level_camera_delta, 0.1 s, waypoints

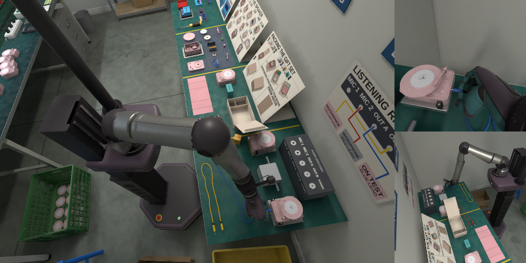R 195 950 121, 48 88 -1, -2 0 -100, 0, tips 15 36 106, 19 54 109, 7 45 63, -10 43 56, -21 42 51. Base. Camera 997, -10 87 49, 99 11 0

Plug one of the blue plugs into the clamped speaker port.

R502501500500500499501t504512494i502488492m500500499r500500500l500500500 B501500500
